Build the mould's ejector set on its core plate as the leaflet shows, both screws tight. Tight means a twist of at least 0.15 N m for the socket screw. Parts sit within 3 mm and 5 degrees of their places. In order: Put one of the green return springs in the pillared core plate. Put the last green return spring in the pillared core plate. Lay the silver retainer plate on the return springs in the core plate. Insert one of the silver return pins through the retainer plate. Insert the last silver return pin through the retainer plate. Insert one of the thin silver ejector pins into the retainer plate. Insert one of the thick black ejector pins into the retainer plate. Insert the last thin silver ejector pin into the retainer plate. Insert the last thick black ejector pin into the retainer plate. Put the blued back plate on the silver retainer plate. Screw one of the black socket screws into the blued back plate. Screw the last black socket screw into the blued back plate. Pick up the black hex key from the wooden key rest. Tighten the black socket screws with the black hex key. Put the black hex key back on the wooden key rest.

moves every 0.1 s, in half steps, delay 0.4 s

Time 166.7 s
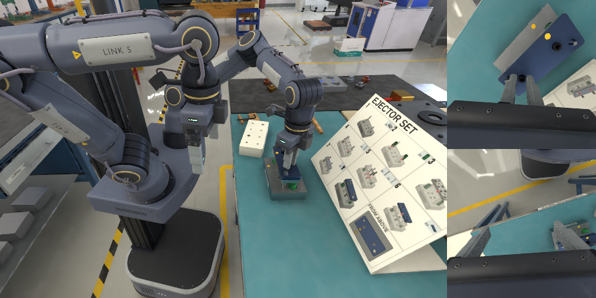C537 R489578350500600500522500597110e411524345 L547619383500600500568500573016e523553458

L499498503500374500500
L496498502499374498500e482482489
L497498503499372498500
L499500503500372500500
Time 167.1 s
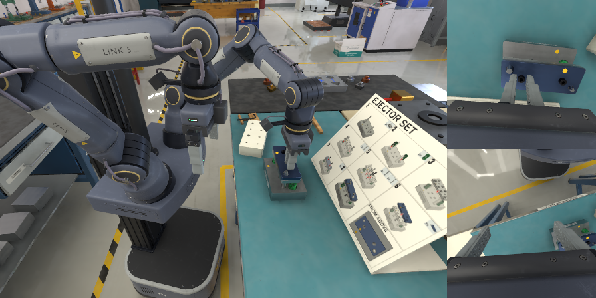C537 R489578350500600500523500597110e411523345 L547618383500600500485500599016e520549456

L499500503500382500500
L501506502500424500500
L501510502500468500484
L500508500
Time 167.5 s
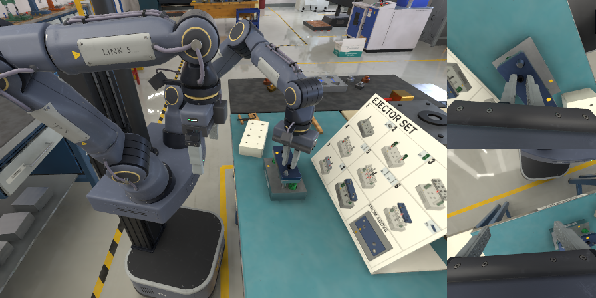C537 R489578350500600500523500597110e411524345 L547619384500600500414500550016e516545454

L498502501
hold
hold
hold
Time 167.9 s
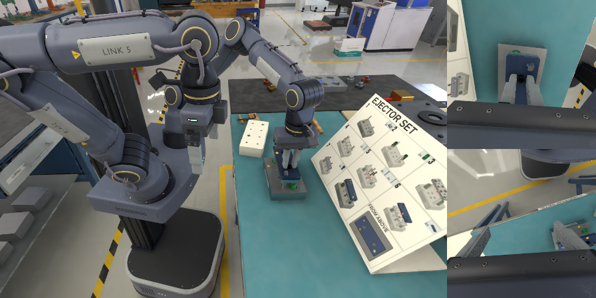C537 R489578350500600500522500597110e411524345 L547620384499600501400500496016e513543451

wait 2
L496500502500550500500e513512509
L496500502500600500500
L498500501500624500500
L498500501500626500500e523520516
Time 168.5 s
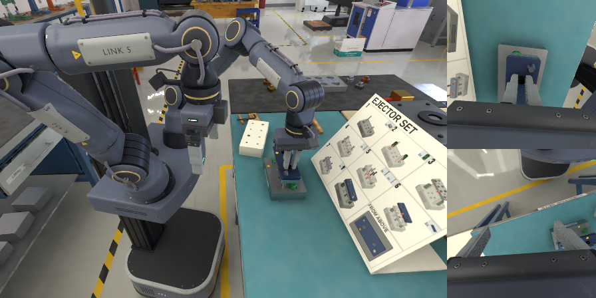C537 R489578350500600500522500597110e411524345 L547620383500600501400500496012e513543451

L496500502498628501500
L497500503498628501500
L496500502500628500500e522524514
L496500502500626500500
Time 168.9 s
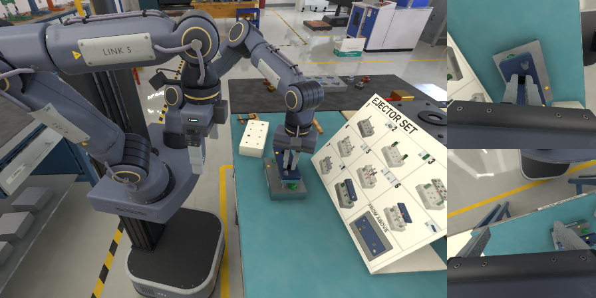C537 R489578350500600500522500597110e411524345 L547620383500600501413500549012e516545453

L498498501501626502500
L498500501501626502500e519526509
L496500502500628500500
L496500502500626500500
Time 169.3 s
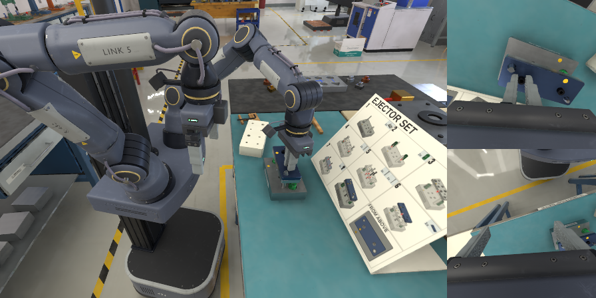C537 R489578350500600500523500597110e411524345 L547620383501600500485500599012e520549456

L496500502500628500500e519528507
L496500502501630502500
L496500502501628502500
L495500502500626500500e515526504
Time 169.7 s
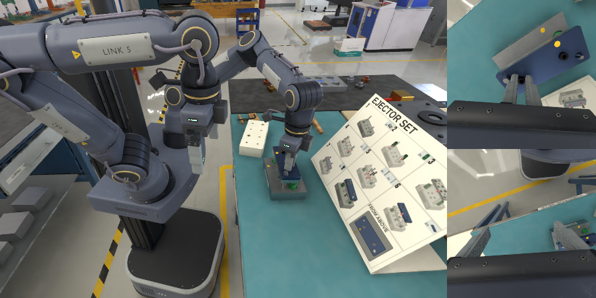C537 R489578350500600500522500597110e411524345 L547620384501600500567500574012e524554458

L495500502498624501500
L495500502501626502500
L495500502501626502500e513524499
L495500502501626502500
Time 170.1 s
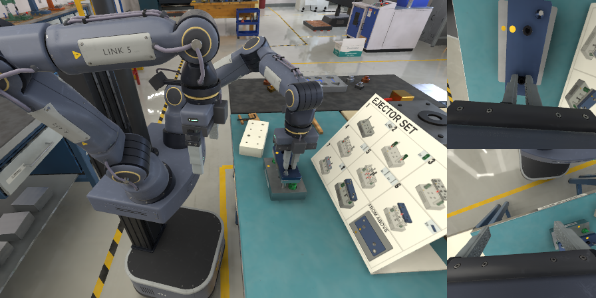C537 R489578350500600500522500597110e411524345 L547621384500600500600500492012e527559459

L496500502501626502500e513526499
L496500502500626500500
L496500502500628500500e510524498
L497500503501628502500
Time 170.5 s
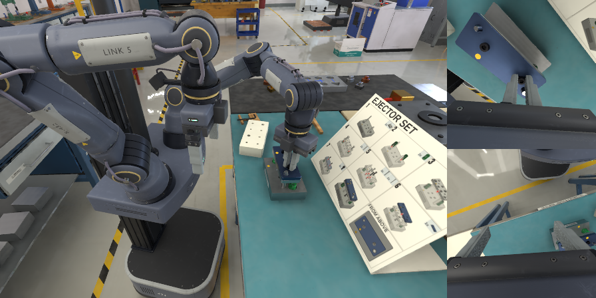C537 R489578350500600500522500597110e411524345 L547621383500600500556500417012e530563460

L497500503501626502500e508522499
L497500503500618500500
L497500503500576500500
hold
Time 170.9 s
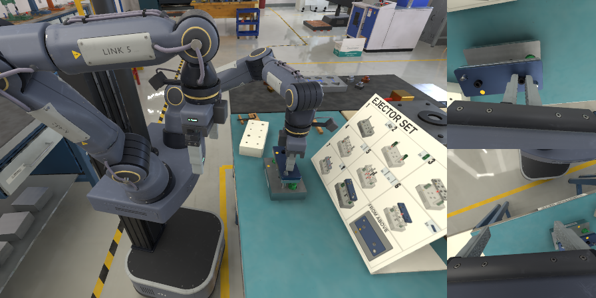C537 R489578350500600500523500597110e411524345 L547621383500600500471500404012e532568460

hold
hold
L497500503500500500514
L497500503500500500504
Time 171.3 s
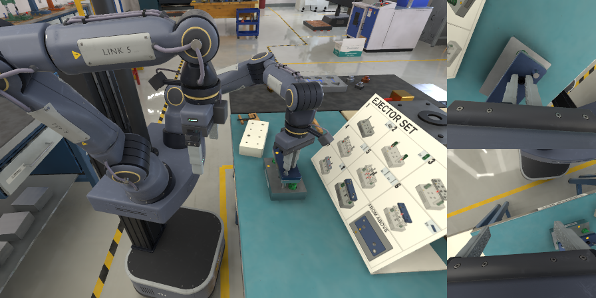C537 R489578350500600500522500597110e411524345 L547621383500600500412500452012e533571460

hold
hold
L493496499
L497488499
L500484500500472500500e498496495
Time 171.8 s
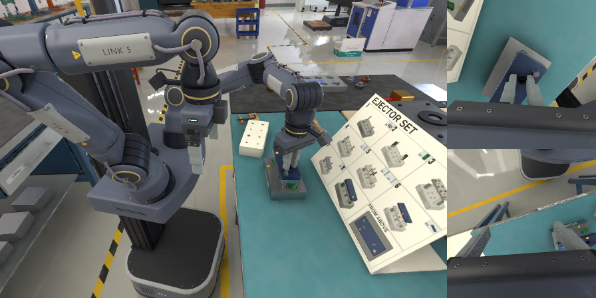C537 R489578350500600500522500597110e411524345 L548621384500600500411500454024e533571460

L500490500500424500500e496492495
L499496503500388500500e495486498
L497498503500376500500
L497498503500374500500e494482501
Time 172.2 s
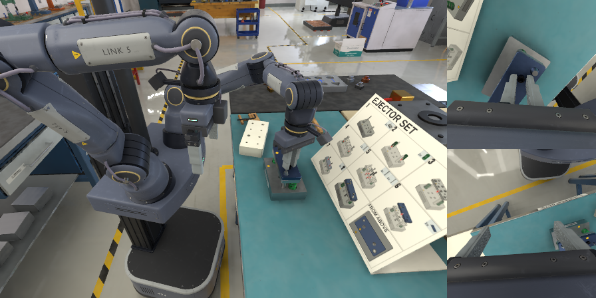C537 R489578350500600500523500597110e411524345 L547619383500600500412500453016e533570460

L498500501500372500500
L498498501500372500500
L498498501500376500500e490482498
L498498501500372500500
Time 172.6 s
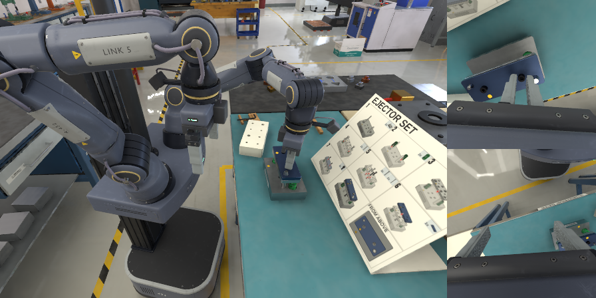C537 R489578350500600500522500597110e411524345 L547619384500600500469500405016e532568460

L498498501500374500500
L498498501500374500500e488478499
L498498501500374500500
L499500503500374500500e490482498
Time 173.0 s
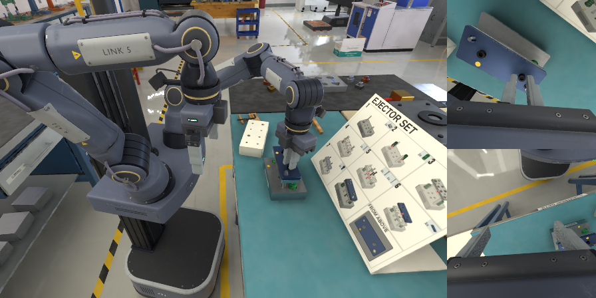C537 R489578350500600500523500597110e411524345 L547619383500600500555500417016e530563460

L499498503500372500500
L497498503500372500500
L496498502500372500500e483478497
L496498502500374500500
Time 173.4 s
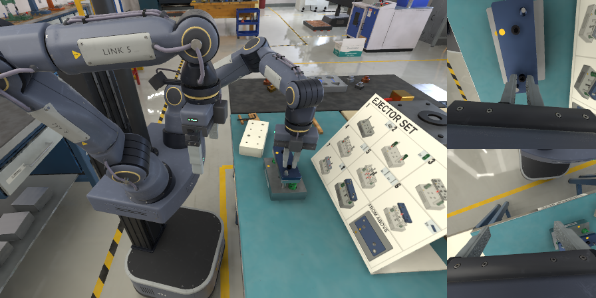C537 R489578350500600500522500597110e411524345 L547619383500600500600500491016e527559459

L496500502500374500500
L499496503499376498500e483480492
L499498503499374498500
L501498502500374500500
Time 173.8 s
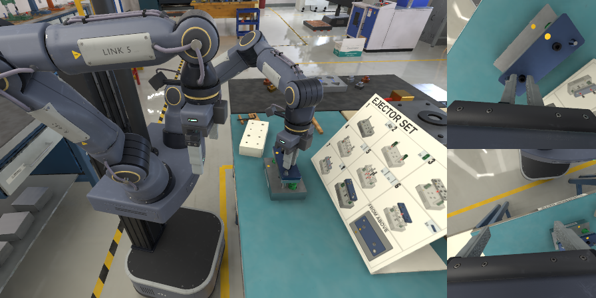C537 R489578350500600500523500597110e411524345 L547619383500600500568500573016e524554458

L500498500500372500500e483480488
L500498500500376500500
L499500503500372500500
L499498503499374498500e480484489
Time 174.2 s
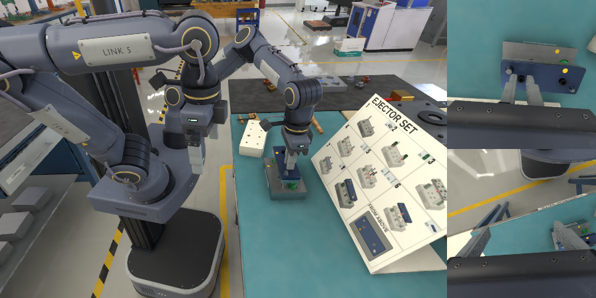C537 R489578350500600500522500597110e411524345 L547619384501600500485500599016e520550457

L499498503499376498500
L499502503500400500500
L498510501500446500500
L499512503500486500484
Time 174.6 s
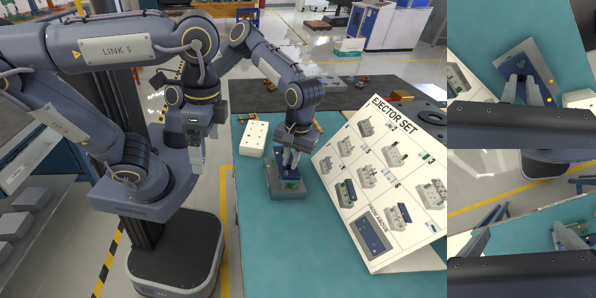C537 R489578350500600500522500597110e411523345 L547619383500600501414500550016e516545454

hold
L499500503
hold
hold
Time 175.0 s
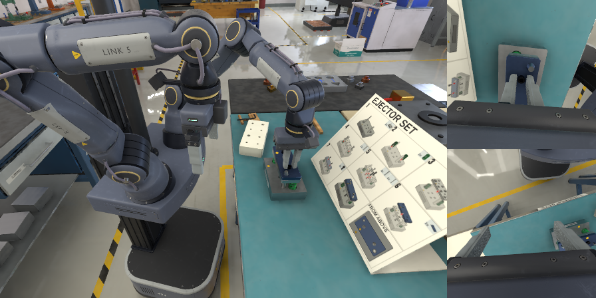C537 R489578350500600500522500597110e411524345 L547620383500600501400500496016e513543451

hold
hold
hold
L498500501500550500500
L498500501500600500500e519516513
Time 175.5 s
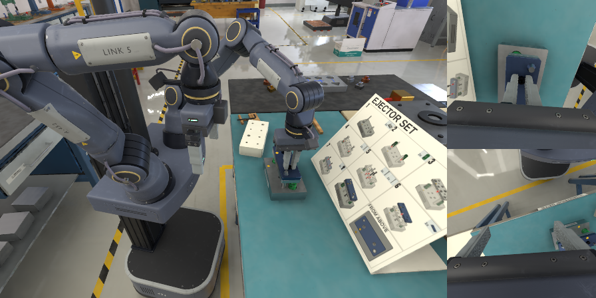C537 R489578350500600500522500597110e411524345 L547621383500600501400500496012e514543451

L498498501498624501500
L496498502498628501500
L496498502498628501500e523522516
L496500502500626500500
L496500502500626500500
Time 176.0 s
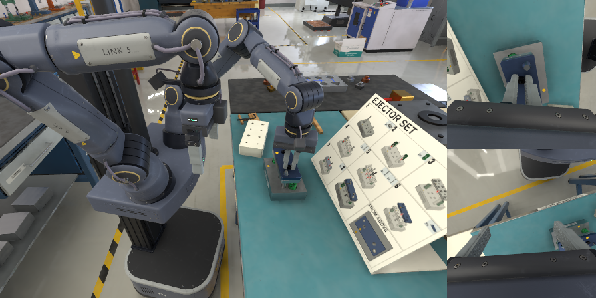C537 R489578350500600500522500597110e411524345 L547621383500600501408500539012e515545452

L496498502500628500500e521524512
L496500502500628500500
L496500502501626502500
L496500502501626502500e519526509
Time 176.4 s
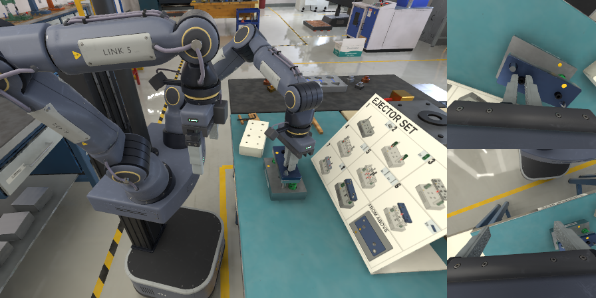C537 R489578350500600500523500597110e411524345 L547621383501600500473500596012e520548456

L496498502500626500500
L496498502500628500500
L496498502500626500500e518528505
L497498503500626500500
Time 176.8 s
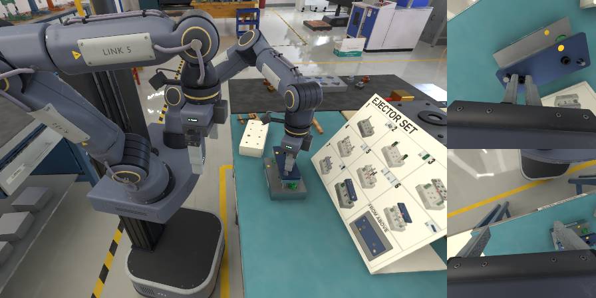C537 R489578350500600500522500597110e411524345 L547621383501600500559500581012e523553458

L497498503500626500500
L497498503500628500500e514526502
L497500503500626500500
L496498502500626500500
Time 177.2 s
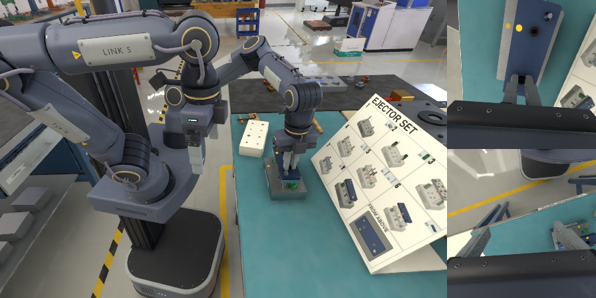C537 R489578350500600500523500597110e411524345 L547621383500600499600500505012e527558459

L496498502500626500500e512524497
L496498502500626500500
L497498503500628500500e513526499
L497498503500628500500
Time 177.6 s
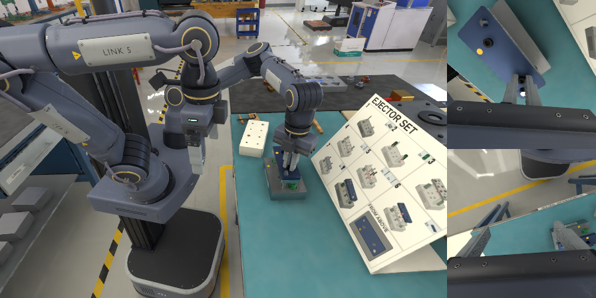C537 R489578350500600500523500597110e411524345 L547621383500600499565500424012e530563460

L497498503500628500500
L497498503500628500500e507520497
L497498503500618500500
L497498503500576500500
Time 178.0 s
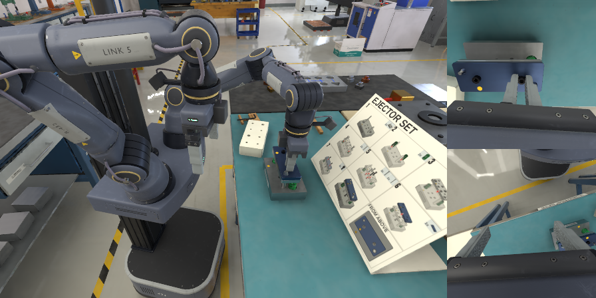C537 R489578350500600500522500597110e411524345 L547621383500600500482500402012e532567460

L497498503500532500500
hold
hold
L497498503500498500514
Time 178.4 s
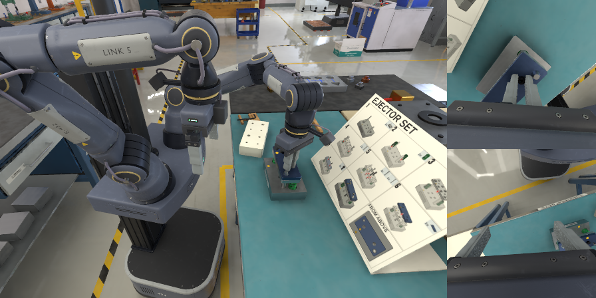C537 R489578350500600500523500597110e411524345 L547621383500600500414500449012e533571460

L497498503500498500504
hold
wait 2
L498490501
L501484502500492500500
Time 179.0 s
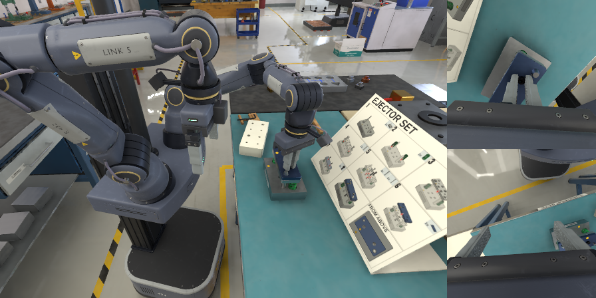C537 R489578350500600500522500597110e411524345 L547621383500600500411500454012e533571460

L500486500500450500500e498492495
L498494501500404500500e497490497
L496498502500378500500
L497498503500374500500e492482501
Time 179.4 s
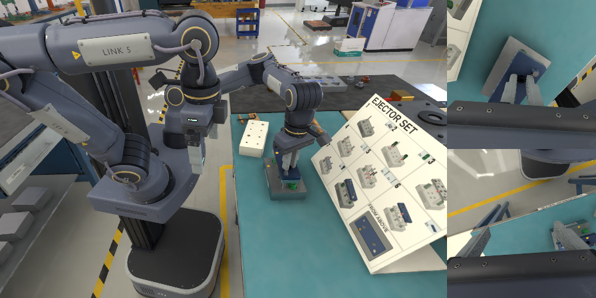C537 R489578350500600500522500597110e411524345 L547620384500600500411500454016e533571460

L499498503500370500500
L499498503500374500500
L499496503500372500500e491480500
L498498501500376500500
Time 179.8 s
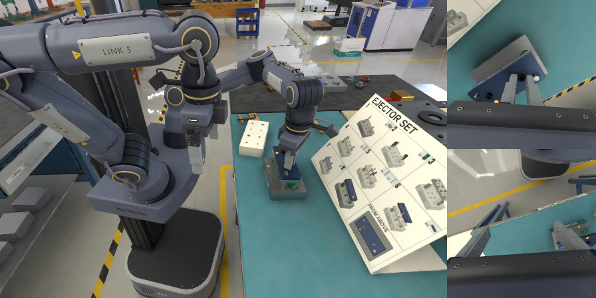C537 R489578350500600500523500597110e411524345 L547619384500600500448500415016e532568460

L500500500500372500500
L498498501500374500500e489480496
L498496501500372500500
L498498501500374500500
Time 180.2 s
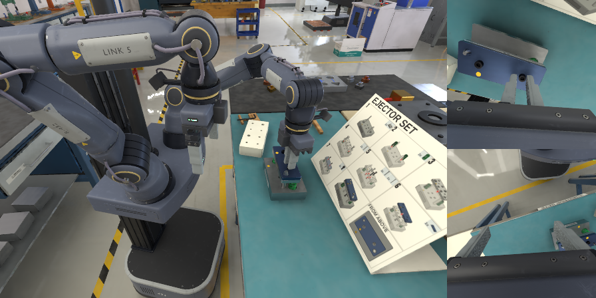C537 R489578350500600500522500597110e411524345 L547619384500600500535500406016e530564460

L498498501500372500500e488480497
L498498501500374500500
L498498501500372500500
L498498501500372500500e484478494
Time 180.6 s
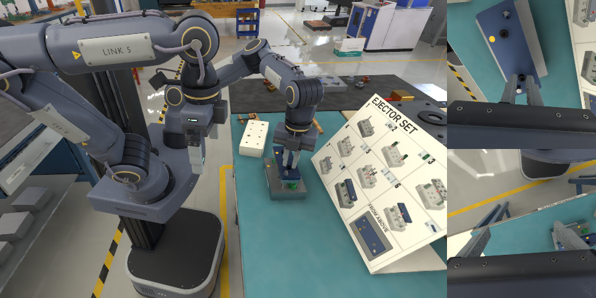C537 R489578350500600500522500597110e411524345 L547619384500600500595500469016e528559460

L496498502500374500500
L497500503500374500500
L499498503499372498500e483480492
L499498503499372498500
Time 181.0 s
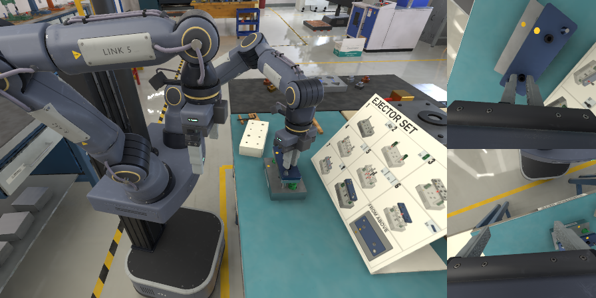C537 R489578350500600500522500597110e411524345 L547619383500600500583500556016e525555458

L499498503500372500500
L497498503498374501500e482480490
L497498503500374500500
L499498503500372500500
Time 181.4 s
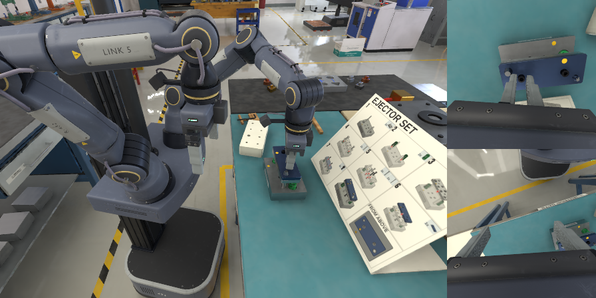C537 R489578350500600500523500597110e411524345 L547619383500600500509500600016e521550457

L500496500499374498500e481484487
L498500501499380498500
L497508503500420500500
L498514501500470500484
